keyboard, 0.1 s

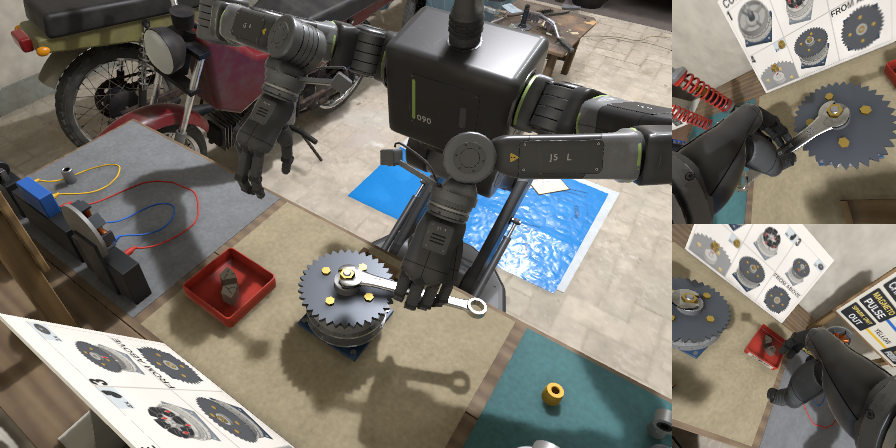R -111 531 645, 0 100 0, -59 0 -80, 59, tips 15 10 124, 24 83 125, 6 84 125, -10 40 66, -21 39 59. L 109 599 460, -11 99 8, 35 -4 94, 16, tips 15 -28 125, 21 -59 125, 4 -59 125, -12 -57 121, -28 -59 110. Base. Camera 713, 0 70 71, 100 0 0

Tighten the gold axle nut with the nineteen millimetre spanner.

L> x15 middle -1 -1 1
